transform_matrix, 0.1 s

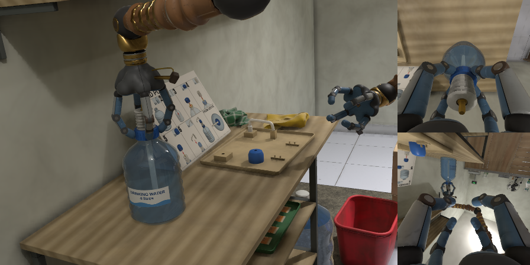R 323 -59 165, 28 96 3, -76 20 62, 60, tips 0 -40 179, 40 0 179, 0 39 179, -40 0 179. L 662 501 254, 0 -1 -100, -79 61 0, 57, tips 0 37 178, 39 0 178, 0 -40 178, -38 0 178. Camera -125 1329 615, 56 -76 -32, -82 -56 -10
right matrix: -0.591 -0.758 0.278 0.323 0.196 0.199 0.960 -0.059 -0.783 0.622 0.031 0.165; gripper: 0.060; thumb: 0.000 -0.040 0.179; index: 0.040 0.000 0.179; middle: 0.000 0.039 0.179; ring: -0.040 0.000 0.179
left matrix: -0.614 -0.789 0.000 0.662 -0.789 0.614 -0.007 0.501 0.006 -0.005 -1.000 0.254; gripper: 0.057; thumb: 0.000 0.037 0.178; index: 0.039 0.000 0.178; middle: 0.000 -0.040 0.178; ring: -0.038 0.000 0.178

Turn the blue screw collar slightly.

right matrix: -0.591 -0.757 0.278 0.323 0.196 0.199 0.960 -0.059 -0.783 0.622 0.031 0.165; index: 0.040 0.001 0.179
left matrix: -0.614 -0.789 -0.002 0.662 -0.789 0.614 -0.006 0.502 0.006 -0.002 -1.000 0.248; gripper: 0.042; thumb: 0.000 0.012 0.165; index: 0.005 0.000 0.159; middle: -0.001 -0.005 0.160; ring: -0.002 0.002 0.159
